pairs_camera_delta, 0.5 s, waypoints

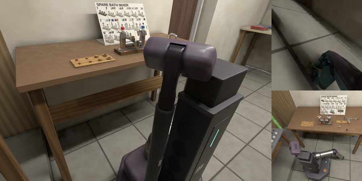R 277 495 1407, -13 91 40, -87 -30 40, 7, tips 17 31 107, 18 62 108, 6 43 75, -10 40 66, -21 39 59. Base. Camera 1151, 5 -84 -53

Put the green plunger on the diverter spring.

position x=+0 y=+2 z=+2 grip=+1 thumb thumb_x=+0 thumb_y=+0 thumb_z=+0 index index_x=+0 index_y=+0 index_z=+0 middle middle_x=+0 middle_y=+0 middle_z=+0 ring ring_x=-1 ring_y=+0 ring_z=+0 little little_x=+0 little_y=+0 little_z=+0
